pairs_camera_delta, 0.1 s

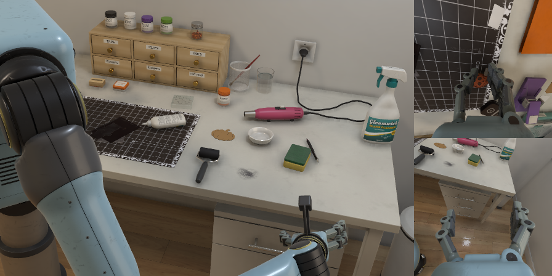R 234 209 1096, 26 -7 96, 96 -13 -26, 104. L -495 -84 1690, -16 82 55, -98 -21 4, 22. Camera 906, 4 -84 -55

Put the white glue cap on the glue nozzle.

R: position x=+0 y=+0 z=+0 | L: position x=-4 y=+0 z=+2 rotation rx=+0.0 ry=+0.4 rz=+0.3
